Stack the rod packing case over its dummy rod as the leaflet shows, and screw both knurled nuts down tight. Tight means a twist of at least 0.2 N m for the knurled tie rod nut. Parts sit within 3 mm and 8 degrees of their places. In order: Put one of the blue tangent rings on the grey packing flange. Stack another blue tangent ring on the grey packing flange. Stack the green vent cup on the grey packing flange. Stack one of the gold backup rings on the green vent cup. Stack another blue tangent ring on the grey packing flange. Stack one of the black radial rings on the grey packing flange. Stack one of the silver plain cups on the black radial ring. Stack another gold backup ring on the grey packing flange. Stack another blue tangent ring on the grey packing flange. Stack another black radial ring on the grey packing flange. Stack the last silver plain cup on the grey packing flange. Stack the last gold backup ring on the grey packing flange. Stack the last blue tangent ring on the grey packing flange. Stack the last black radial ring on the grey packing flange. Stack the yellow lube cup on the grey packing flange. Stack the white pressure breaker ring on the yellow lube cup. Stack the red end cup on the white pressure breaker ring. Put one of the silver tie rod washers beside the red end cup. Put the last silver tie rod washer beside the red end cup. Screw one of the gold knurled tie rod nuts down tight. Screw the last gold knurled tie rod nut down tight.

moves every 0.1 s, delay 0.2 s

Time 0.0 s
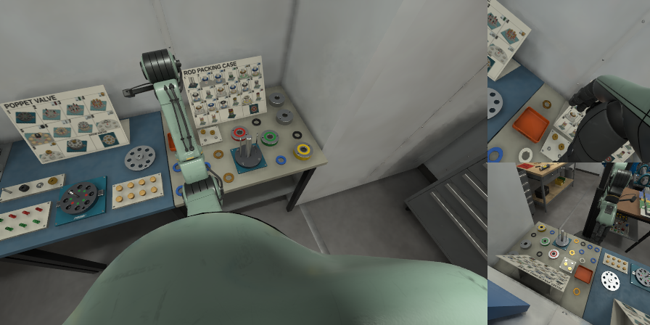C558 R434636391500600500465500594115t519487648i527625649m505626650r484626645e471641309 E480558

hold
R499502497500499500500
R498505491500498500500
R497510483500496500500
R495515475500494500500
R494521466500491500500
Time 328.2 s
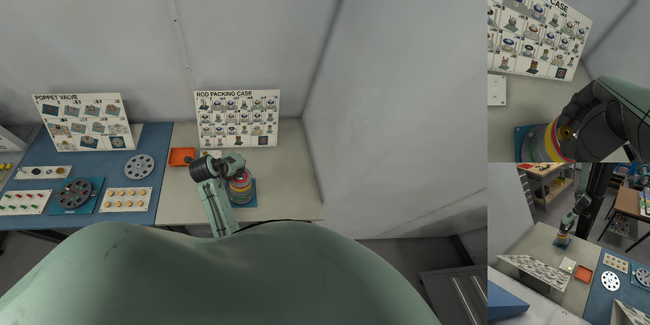C558 R486692354500600501563499578015t512538647i532572650m509573649r487551568e502667254 E534558

R499500501500513500500t517528490i496484494m500489495
R498500502499509500500
hold
R498500502500501500500t519528489i495482493m500492496
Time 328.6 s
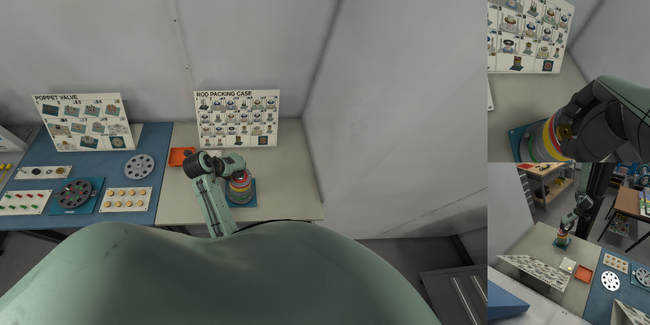C558 R486692354500600500577500564013t513539647i532573650m507569648r487551567e499666259 E534558

hold
Rt516527490i496483493
Rt509513497i498491497m500497499
Rt499499500i501499500m500501501
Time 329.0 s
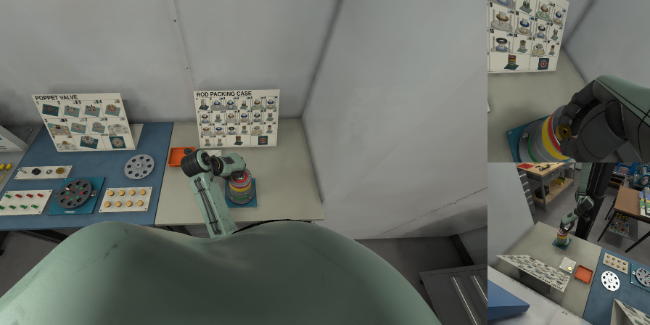C558 R486692354500600500579500561013t513539647i531574650m507568647r487551567e499666260 E534558

hold
Rt500499500i501500500m500501500
Rt501499500m500502500
Rt502499500i500501500m500503500
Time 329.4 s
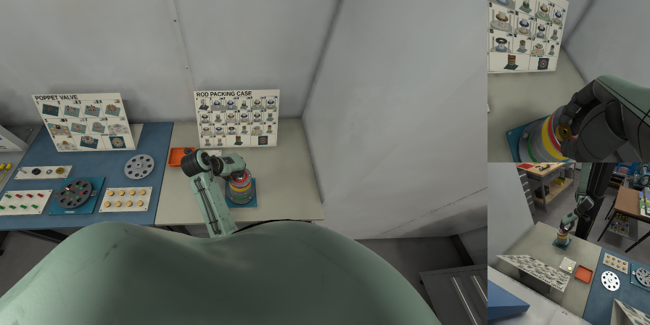C558 R486692354500600500579500561015t511537647i532575651m507569648r487551567e499666260 E534558

Rt503495500i499506499m500507500r500499501
Rt506490501i499510499m501513501r500498506
Rt507488501i499510500m501517501r500497508
Rt505494501i499506500m501510501r500498508
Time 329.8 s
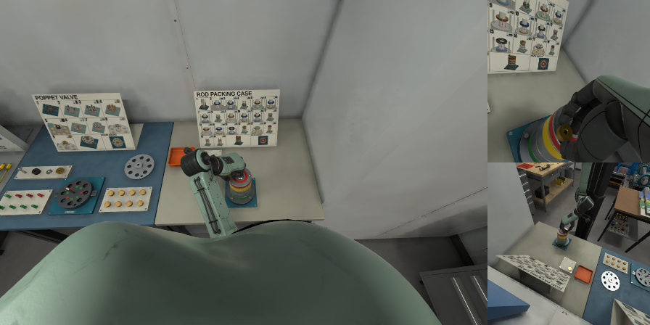C558 R486692354500600500580500561021t512535647i532577650m507573648r487551568e499666260 E534558

Rm500503501r500500506
Rr500500504
R500497500t500498500i500502500m500501500
R500493501500499500500t500498500
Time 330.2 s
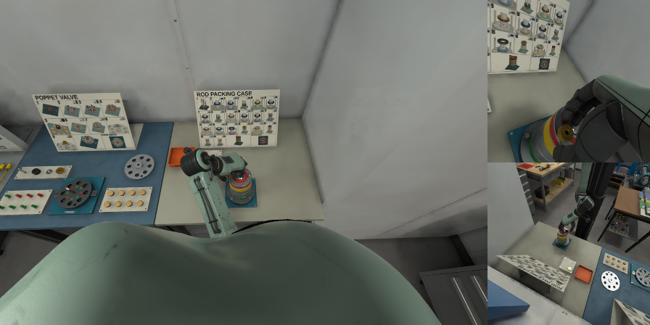C558 R486692354500600500579500561043t519525648i531586650m508588649r487548577e499666260 E534558

R497492505500496500500
R493493510500492500500
R488497517500486500500
R484504524500480500500
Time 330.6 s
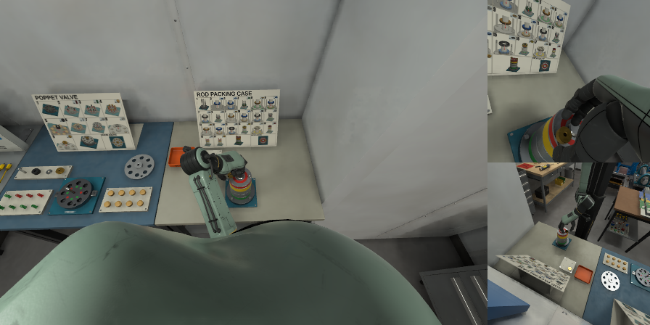C558 R485689356500600500576500564045t519524648i531588650m508588650r487548579e498666262 E534558

R480513529500475500500
R477521531500472500500
R476525532501471501500
R476527533501470501500
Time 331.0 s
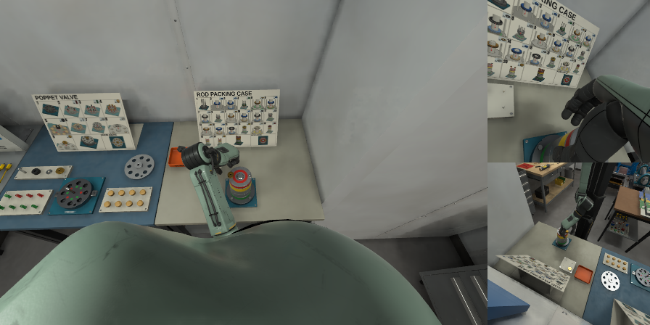C558 R479691365501600499556500583045t519524648i531588650m508588650r487548579e497665265 E534558

R476527533501469501500
R476526534501470502500
R477527534502471502500
R477527533502471501500
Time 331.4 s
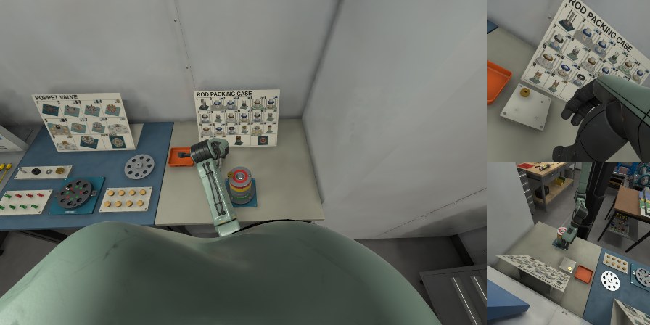C558 R466704381501600498508502600045t519524648i531588650m508588650r487548579e496663274 E534558

R479524530501473501500
R481521527501476501500
R484519525501478501500
R486516522501481502500
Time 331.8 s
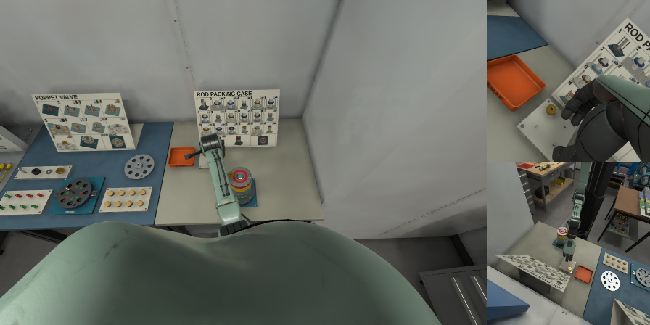C558 R457714394501600499471502596045t519524648i531588650m508589650r487548579e495658284 E534558

R488513519501484502500
R489512517501485501500
R491511514501488501500
R494508510501491501500
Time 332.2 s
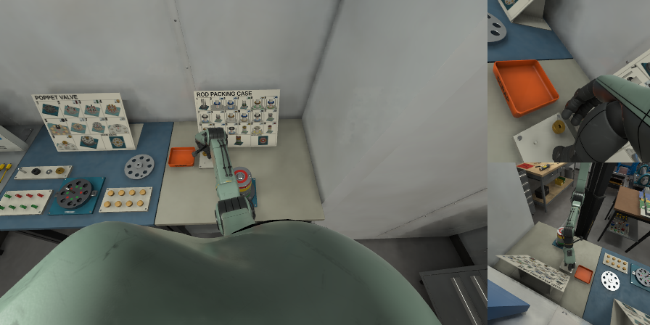C558 R450722404501600499442501581045t519524648i531588650m508589650r487548579e492647303 E534558

R497505505501495500500
R499501502
hold
hold
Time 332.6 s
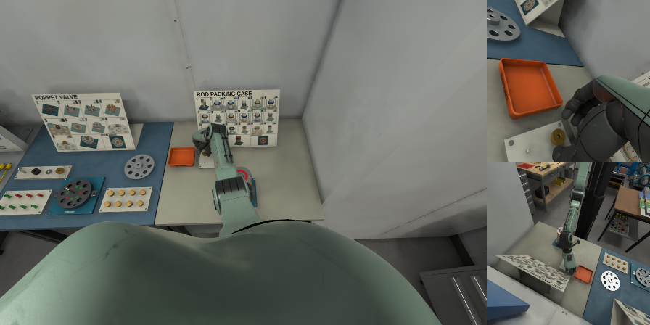C558 R448725408501600500433500574045t519524648i531588650m508589650r487548579e491642309 E534558

R500506500t500501500i500499500
R500512500t500504500i500496500m500496500
R500513500t501504500i499499500m500499500
R500511500500500501500t501511498i499495499m500495499r500501498
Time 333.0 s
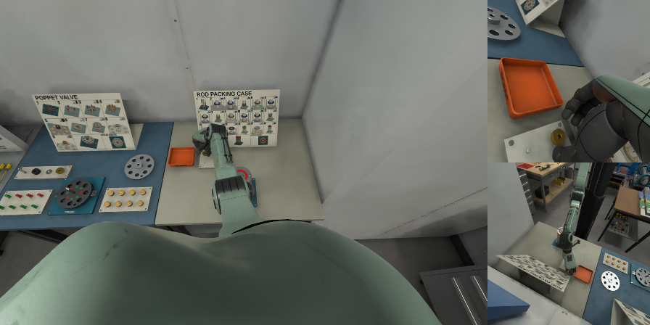C558 R448727408501600500433500574045t519524648i531587650m508588650r487548579e491641311 E534558

R500507499t500501500i500499500m500498500r500500501
R500501500500500500500t500503500i500497500m500498500r499500500
Rt501509499i500495500m500495499r500500497
R500500500t500499501i500499501m500498501r500500501
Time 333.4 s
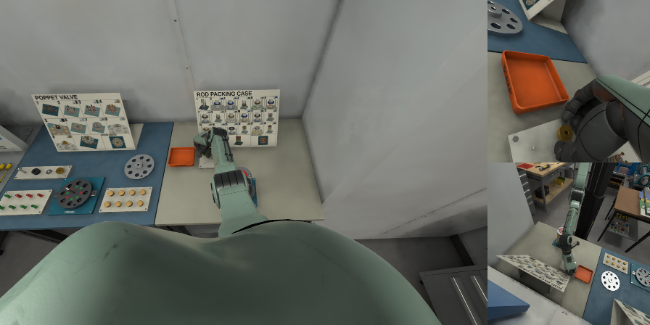C558 R448731408500600500433500574034t520531648i531584649m508584649r487548579e490639313 E534558

Rt499500501i500497501m500496501
Rt499495501i500496500m500497501
Ri500493499m500495500
Rt500498500i500493500m500495500
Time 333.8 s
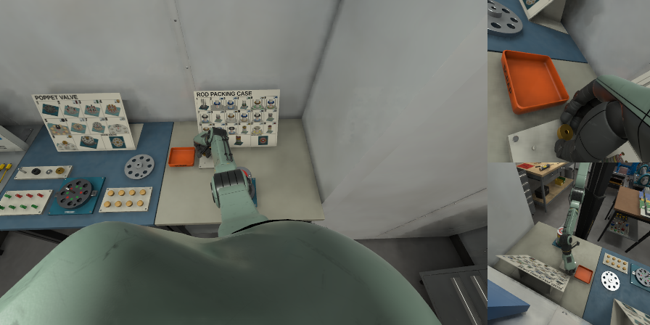C558 R448731408500600500433500574029t520532649i531581651m508581650r487548580e490638313 E534558

Ri500495500m500495500
Ri500495500m500495500
Rt500501500i500498500m500499500
Rt501508499i499496499m500497499r500500498
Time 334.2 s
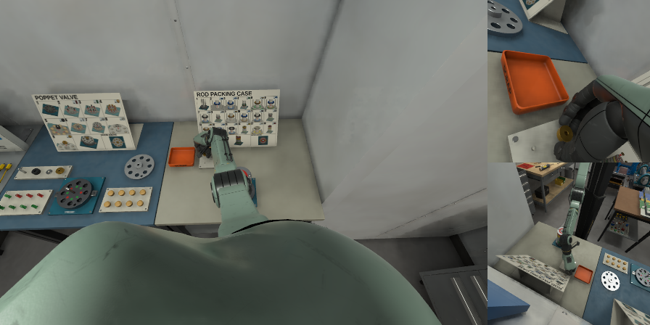C558 R448731408500600500433500574025t519530649i531574650m508575650r487548580e490638313 E534558

Rt501516496i499492497m500493496r500500496
R501500499t502523493i498488495m499489495
Rt502522493i498487495m499489495r500500496
Rt502522493i498486495m499488495r500500497
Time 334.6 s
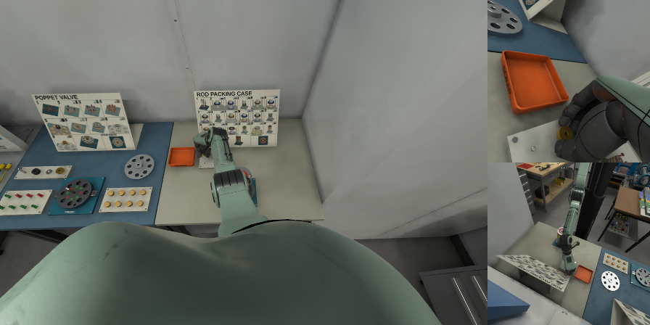C558 R448731408500600500433500574020t520534648i531572650m508573650r487548578e490638313 E534558

Rr500500497
Rr500501497
Ri497487496r500501497
hold
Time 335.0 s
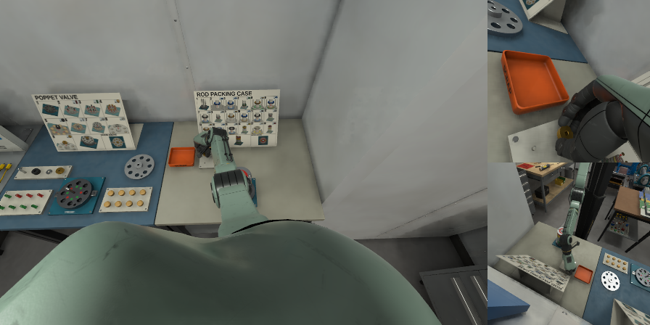C558 R448731408500600500433500574017t520536648i532571650m507573649r487548573e490639313 E534558

Rr500501497
R501496499
R501492499
R501488500m500488495r500501498
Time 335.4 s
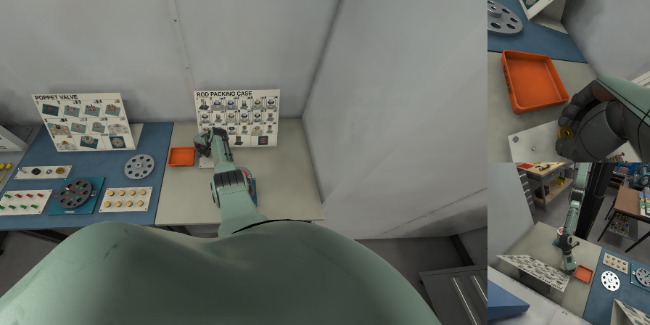C558 R448731408500600500433500574017t520536648i531571650m507573649r486550570e490639312 E534558

R501484500
R501483500
R501484500
R500491499
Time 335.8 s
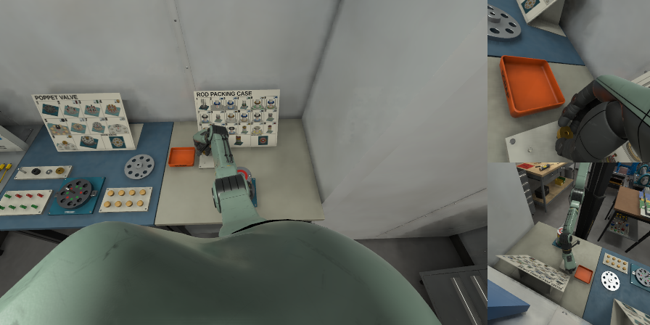C558 R448726408500600500433500574017t520536648i531571650m507573649r486551568e491642310 E534558

R500497499
hold
R500499501
R501499500
